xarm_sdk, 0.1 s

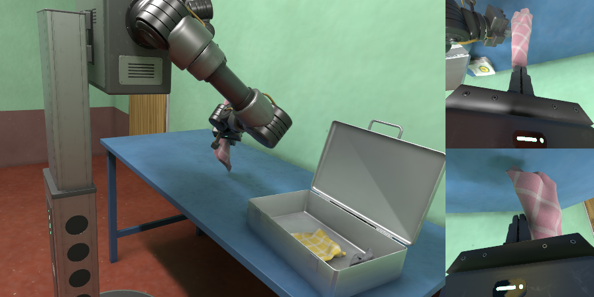R 519 49 164, 61 46 -64, -60 80 0, 2. L 482 96 396, 40 -16 -91, 49 87 6, 2. Base. Camera -268 -1038 541, 54 79 -29, 84 -54 8
right.set_servo_cartesian([519.2, 48.7, 164.1, 180.0, 50.2, -143.1])
right.set_gripper_position(12)
left.set_servo_cartesian([481.6, 95.8, 396.3, 176.0, 24.9, 149.0])
left.set_gripper_position(12)
base.move(0.0, 0.0, 0.0)

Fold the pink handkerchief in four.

right.set_servo_cartesian([520.2, 49.4, 163.9, 180.0, 50.2, -143.1])
right.set_gripper_position(1)
left.set_servo_cartesian([481.6, 95.8, 396.3, 176.0, 24.9, 149.1])
left.set_gripper_position(0)
